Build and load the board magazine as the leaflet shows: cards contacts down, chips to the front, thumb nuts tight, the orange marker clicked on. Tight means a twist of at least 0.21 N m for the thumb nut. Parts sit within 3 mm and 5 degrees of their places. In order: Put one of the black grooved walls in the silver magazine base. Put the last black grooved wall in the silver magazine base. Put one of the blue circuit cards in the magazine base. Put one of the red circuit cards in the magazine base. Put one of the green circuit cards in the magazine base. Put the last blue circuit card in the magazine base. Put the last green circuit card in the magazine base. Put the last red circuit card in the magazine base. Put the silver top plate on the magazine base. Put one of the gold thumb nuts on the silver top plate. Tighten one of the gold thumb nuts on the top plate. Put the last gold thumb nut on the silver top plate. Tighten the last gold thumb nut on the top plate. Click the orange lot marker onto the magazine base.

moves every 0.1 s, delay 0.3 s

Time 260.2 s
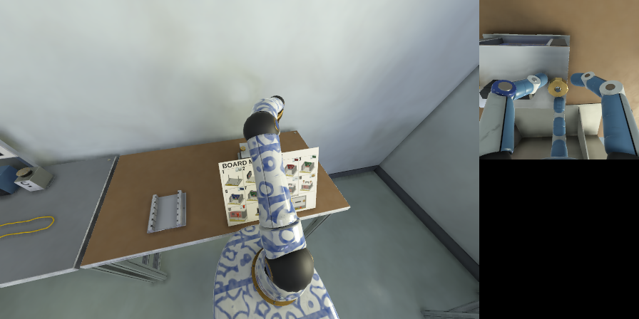C548 R534659412501600500592499460039t500472647i524514647m476514647e508571339

Rt500505500
Rt500505500i496498500m505497500
Rt500503500i496497500m505497500
Rt500500499i496497500
Rt500507497i493496497m508495496
Rt500519491i479488487m522487486
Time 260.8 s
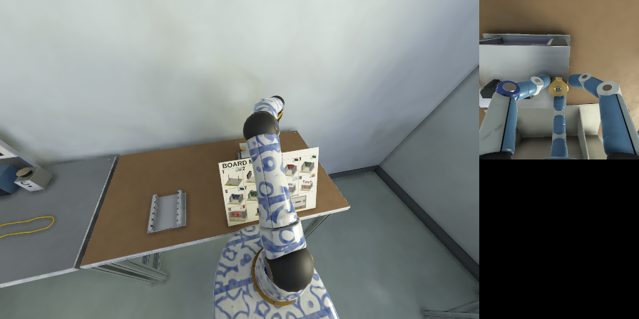C548 R534659412501600500592500460030t500477647i520512647m481511647e508571339

Rt500527486i471484479m530483478
Rt500522489i476486484m525485483
Rt500522489m525485483
hold
Rm525484482
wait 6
R500498500500507500500
R500498500500514500500
R500499500500517500500
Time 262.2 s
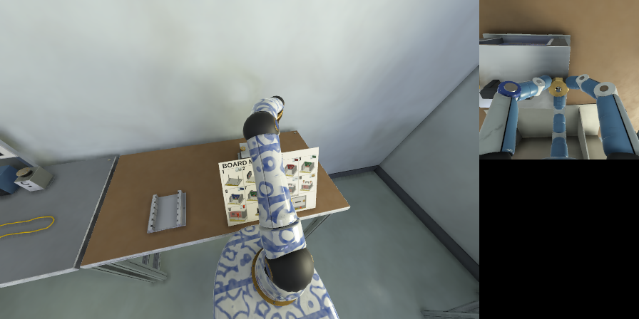C548 R534660412501600500592500460023t500479646i516510646m484510646e508571339

R500499500500517500500t500524488i474485483m526482481
R500499500500517500500t500526485i471483479m529480477
R501499500500517500500t500529483i468482475m531478473
R501499500500518500500t500530482i466481474m532477472
R501498500500517500500i466482473
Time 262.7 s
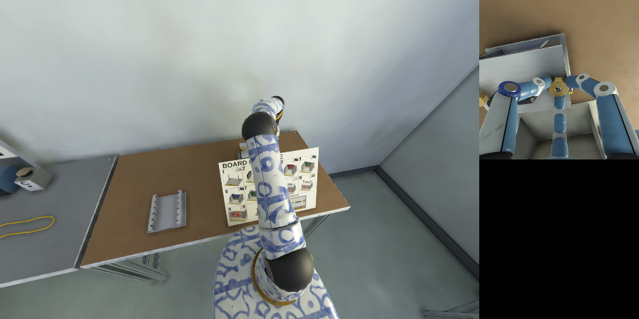C548 R534660412501600500581500441023t500479646i517509646m485511646e507572339

R501498501500514500500
R501499501500511500500
R501498500500509500500m531475472
R501498500500509500500
R501499501500509500500
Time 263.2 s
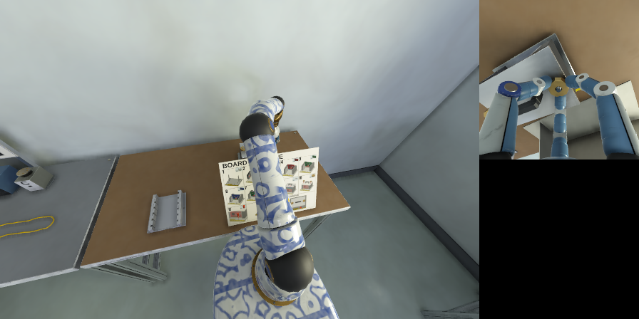C548 R534660412500600500560500420023t500480646i517509645m485511646e506573339

R501498501500509500500
R501498501500506500500
hold
Ri465483473m530474472
hold
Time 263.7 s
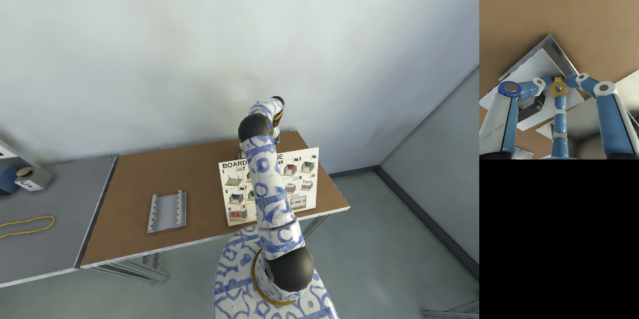C548 R534660412500600500547500412023t500480646i518508645m485511646e505573339

R501498500500501500500
R501499500500503500500
R501499501500506500500i465484473m529473472
R501498501500507500500
R501498500500507500500
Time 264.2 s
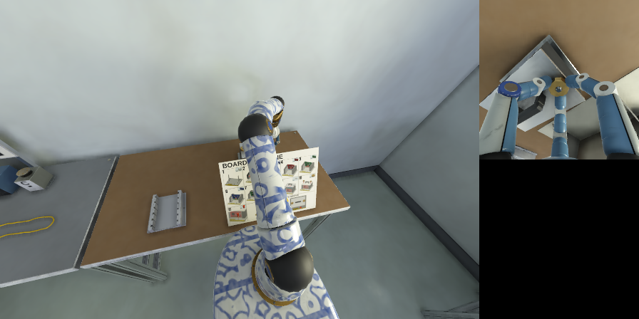C548 R534660412500600500545500411023t500480646i517508645m485511646e505573339

R501499500500507500500
R501499501500507500500
hold
Ri465484473m529472471
hold
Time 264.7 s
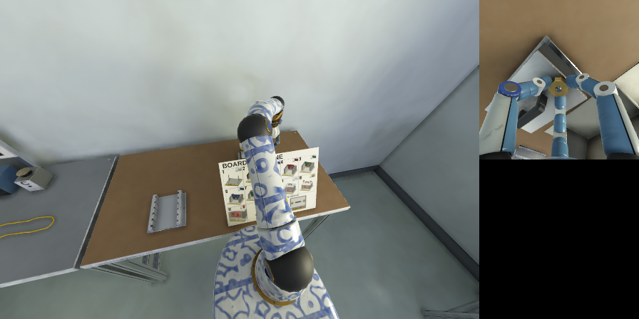C548 R534660412500600500536500407023t500480646i517509645m485511646e504574339

hold
R501498500500503500500
R501498500500506500500
R501499501500507500500i465485473m529471471
R501499501500506500500
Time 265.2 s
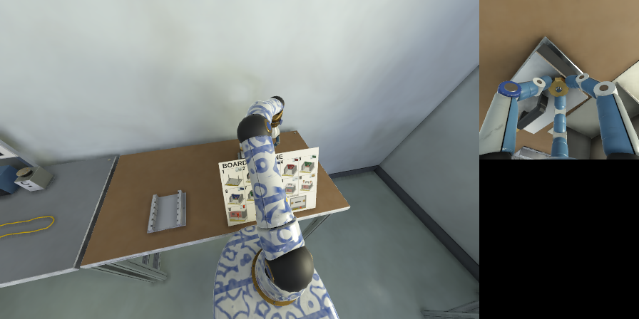C548 R534660412500600500533500406023t500480646i517509645m485511646e504574339

R501498500500506500500
R501498500500506500500
R501498501500505500500
hold
Rt501530482i464486474
